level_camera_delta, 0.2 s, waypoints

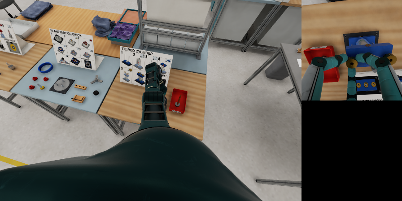R 55 761 448, 0 100 -1, -64 1 76, 23, tips 0 -19 152, 17 10 152, -18 10 152. Base. Camera 1720, 0 87 50, 100 0 0

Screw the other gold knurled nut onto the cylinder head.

R501500500500499500502t500499500i500501500m499501499 B500500500
